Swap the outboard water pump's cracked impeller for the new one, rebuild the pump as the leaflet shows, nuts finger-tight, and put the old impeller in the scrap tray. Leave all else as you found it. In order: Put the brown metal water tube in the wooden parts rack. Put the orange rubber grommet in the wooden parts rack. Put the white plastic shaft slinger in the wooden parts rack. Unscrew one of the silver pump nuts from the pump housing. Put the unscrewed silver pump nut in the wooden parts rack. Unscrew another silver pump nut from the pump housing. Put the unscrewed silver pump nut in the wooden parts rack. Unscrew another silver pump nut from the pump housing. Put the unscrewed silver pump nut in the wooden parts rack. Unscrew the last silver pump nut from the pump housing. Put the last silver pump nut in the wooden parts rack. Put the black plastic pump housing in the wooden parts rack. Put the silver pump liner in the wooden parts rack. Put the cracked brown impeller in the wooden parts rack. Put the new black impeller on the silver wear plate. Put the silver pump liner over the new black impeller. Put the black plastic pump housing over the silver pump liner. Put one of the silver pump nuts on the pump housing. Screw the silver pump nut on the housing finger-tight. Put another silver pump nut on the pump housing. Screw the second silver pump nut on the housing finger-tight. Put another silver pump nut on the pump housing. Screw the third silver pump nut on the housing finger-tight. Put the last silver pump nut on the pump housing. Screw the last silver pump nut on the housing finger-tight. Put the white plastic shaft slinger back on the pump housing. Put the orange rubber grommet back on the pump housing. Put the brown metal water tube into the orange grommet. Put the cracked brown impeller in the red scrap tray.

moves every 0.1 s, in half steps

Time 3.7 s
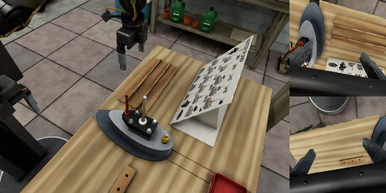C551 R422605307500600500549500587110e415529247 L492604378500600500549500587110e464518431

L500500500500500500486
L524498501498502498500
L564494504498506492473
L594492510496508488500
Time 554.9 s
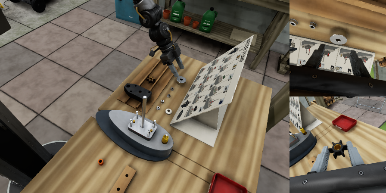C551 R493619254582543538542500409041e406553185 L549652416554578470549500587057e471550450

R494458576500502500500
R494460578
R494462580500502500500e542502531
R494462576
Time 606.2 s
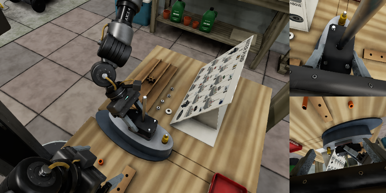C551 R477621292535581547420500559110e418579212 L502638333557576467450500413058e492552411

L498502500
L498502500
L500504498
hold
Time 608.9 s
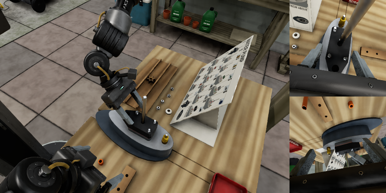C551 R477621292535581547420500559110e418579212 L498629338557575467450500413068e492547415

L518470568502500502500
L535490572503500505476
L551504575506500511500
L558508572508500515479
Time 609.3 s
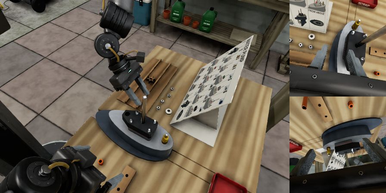C551 R477621292535581547420500559110e418579212 L505625352554578469450500413044e487540431

L556516567509500518500
L555524561509500518492e491472521
L555528553510498516500
L552530544510498516500
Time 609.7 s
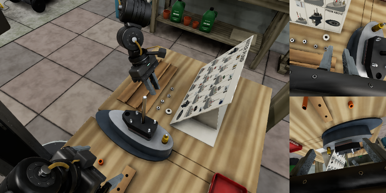C551 R477621292535581547420500559110e418579212 L516630364544586474451500413023e485535437

L542528533508500513500
L529522523507500509500
L514514512503500505500
hold
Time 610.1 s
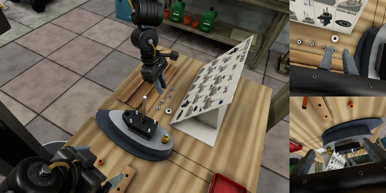C551 R477621292535581547420500559110e418579212 L523634369538590478451500413023e486535435

hold
hold
hold
R500498500 L500506500
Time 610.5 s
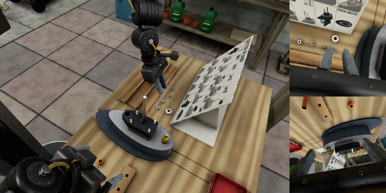C551 R477621292535581547420500559110e418579212 L523634369538590478451500413023e486535435

Re508504499 L500514500e502512498
Re512508498 L500522500e502522498
Re517512496 L500528500e500528500
Re519512497 L500532500e500534500
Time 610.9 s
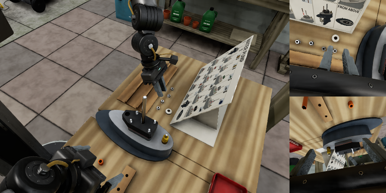C551 R477621292535581547420500559110e420580211 L523639369538590478451500413023e486538435

Re521514497 L498538500e500538500
Re521514497 L500540500e500542500
Re520512499 L500542500e500544500
Re520512499 L500542500e500544500
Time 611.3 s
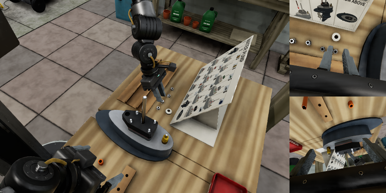C551 R477621292535581547420500560110e424583210 L523648369538590478451500413023e486547435

Re520512499 L498542500e500542500
Re518512499 L500538500e500538500
R500500500e516510498 L500534500e500534500
Re514508500 L500528500e500530500
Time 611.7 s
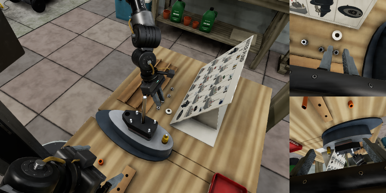C551 R477621292535581547420500559110e428586210 L523656369538590478451500413023e486555435

R500502500 L498522500
Re506504501 L500514500e500514500
hold
hold
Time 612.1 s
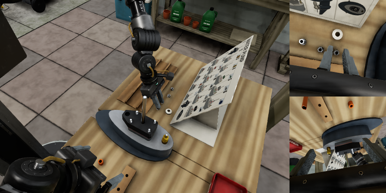C551 R477621292535581547420500559110e429587210 L523658369538590478451500413023e486558435

hold
hold
L498518500
L496532497
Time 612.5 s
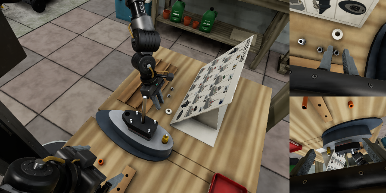C551 R477621292535581547420500559110e429587210 L523660369538590478451500413023e486559435

L496530499
L498516500
L498510500
L498508500
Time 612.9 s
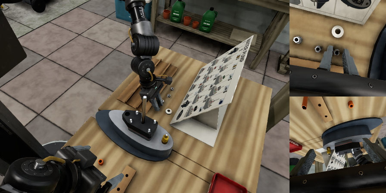C551 R477621292535581547420500559110e429587210 L522664369538590478451500413023e486561434

L500506500
hold
hold
hold
L500502502
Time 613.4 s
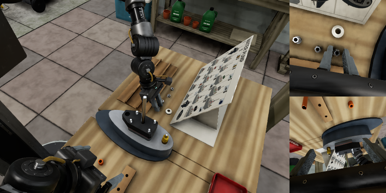C551 R477621292535581547420500559110e429587210 L522664369538590478451500413023e486562433

L499504504500500500477
hold
hold
hold
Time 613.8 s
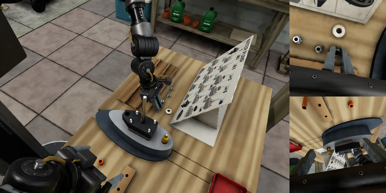C551 R477621292535581547420500559110e429587210 L522665370538590478451500413012e486562434

hold
hold
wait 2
L500482500
L500464502
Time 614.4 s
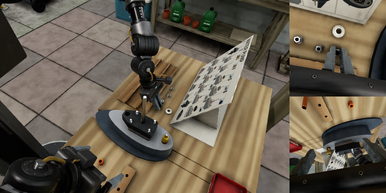C551 R477621292535581547420500559110e429587210 L523663370538590478451500413012e486562434

L498444502
L494432501
L488422496500496502500
L483422491502490502500
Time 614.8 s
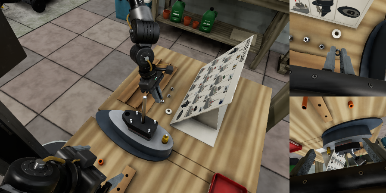C551 R477621292535581547420500559110e429587210 L521649370538590479452499412012e485555438

L474424482502482502500e516448478
L467428475502476502500
L462428470502472502500
L460430468502472502500
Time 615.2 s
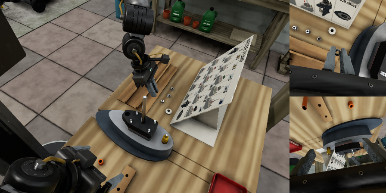C551 R477621292535581547420500559110e428587210 L514634365540590485467499405012e489545432

L459436461502472500500
L461448453502472500500e539438391
L462466442502472500500
L466482432502472500500e530442345
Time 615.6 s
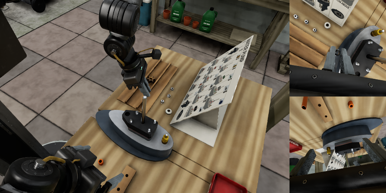C551 R477621292535581547420500559110e429587210 L506625355542590494486499401012e496533412

L466496430502474498500
L469506437500476498500e509466352
L473518451500484500500e500480385
L481520463500492500500
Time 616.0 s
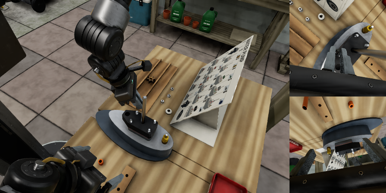C551 R477621292535581547420500559110e429587210 L500627343544590500500500400012e498526383

L491514480
hold
hold
hold
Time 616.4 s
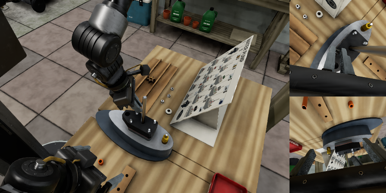C551 R477621292535581547420500559110e429587210 L500628342544590501501500400012e498527378

hold
L498504498
L498508498
L496508497
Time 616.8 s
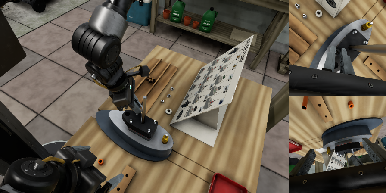C551 R477621292535581547420500559110e429587210 L500629341544590501501500400012e498527378

L496506499
hold
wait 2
L500500500
L498502500
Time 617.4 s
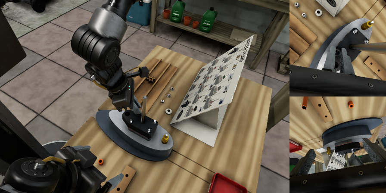C551 R477621292535581547420500559110e429587210 L499629341544590500501500400012e498528377

L498504500
L498506502
L500506502
L500506500
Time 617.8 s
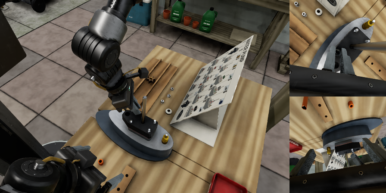C551 R477621292535581547420500559110e429587210 L499631341544590501501500400012e498529377

L500504500
L500504500
L500504500
L500504500
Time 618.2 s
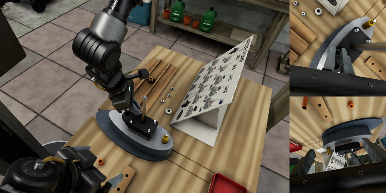C551 R477621292535581547420500559110e429587210 L499632341544590501501500400012e498530377

L500504500
L498504500
hold
L500502500
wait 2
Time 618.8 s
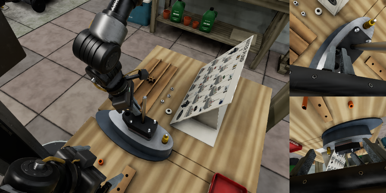C551 R477621292535581547420500559110e429587210 L499632341544590500501500400012e498531377

L500502498500516500500
L500502498500532500500
L500502498500542500500
L500502498500542500500e502510565
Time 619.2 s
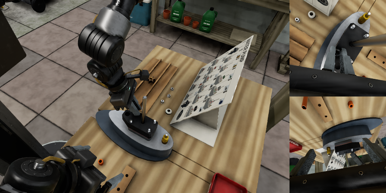C551 R477621292535581547420500559110e429587210 L499632341543590491479500402012e499532384

L500502498500542500500
L500502498500542500500
L500502498500544500500
L500502498500544500500
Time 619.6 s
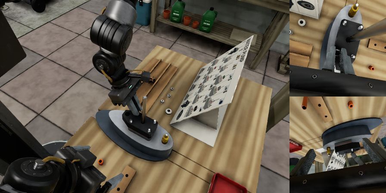C551 R477621292535581547420500559110e429587210 L499632341538590479451500413012e499535399

L498502498500542500500
L498502498500542500500e486516567
L498502500500544500500
L498502500500544500500
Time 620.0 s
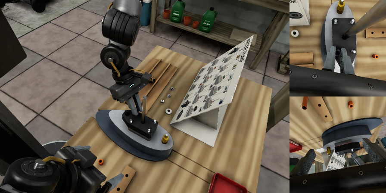C551 R477621292535581547420500559110e429587210 L499632341530590468427500431012e496539413

L498502500500542500500
L498502500500542500500
L498502500500542500500
L498502500500544500500
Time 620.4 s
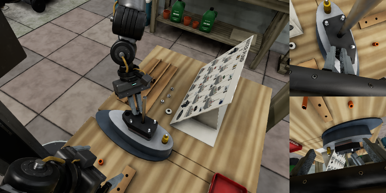C551 R477621292535581547420500559110e429587210 L498632340520590461411500455012e493541422

L498502500500544500500e491500521
L498502500500542500500
L498502502500542500500
L498502502500542500500
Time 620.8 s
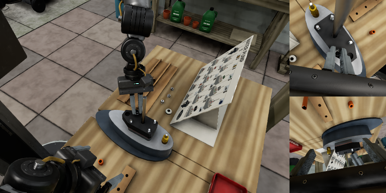C551 R477621292535581547420500559110e429587210 L498632340507590456401500484012e491541426

L498502502500542500500
L498502502500542500500
L498502502500542500500
L497502504502542500500e507488483
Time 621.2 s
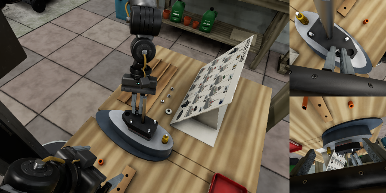C551 R477621292535581547420500559110e429587210 L498632340494590456401500514012e491541426

L497502504502542498500
L497502504502542498500
L497504504500542500500
L497504504500540500500
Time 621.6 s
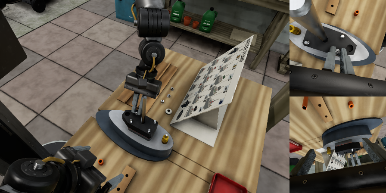C551 R477621292535581547420500559110e429587210 L497632340481589459409500542012e493539422

L497504504502526500500
hold
hold
L498504502502500500514
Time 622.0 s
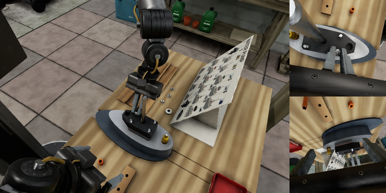C551 R477621292535581547420500559110e429587210 L497632340478590461413500549012e494539419

L498504502502500500510
L500502502
hold
hold
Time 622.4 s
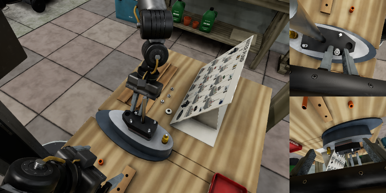C551 R477621292535581547420500559110e429587210 L497632341478590462413499549022e494539419

hold
L500500500500496498500
L500500498500484498500
L500498498500468500500
L502498498500460500500
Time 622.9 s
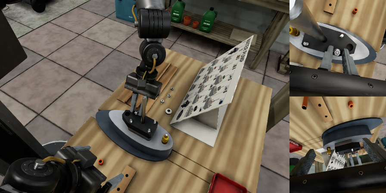C551 R477621292535581547420500559110e429587210 L497632341483590460408500540022e493539421

L502500500498458500500
L502500500498458500500e491504519
L502500500500456500500
L502498498500456500500
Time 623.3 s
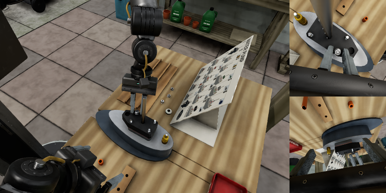C551 R477621292535581547420500559110e429587210 L498632341495590456401500511022e492540425

L502498498500458500500
L500498498500458500500
L500500500500458500500
L500500500500458500500
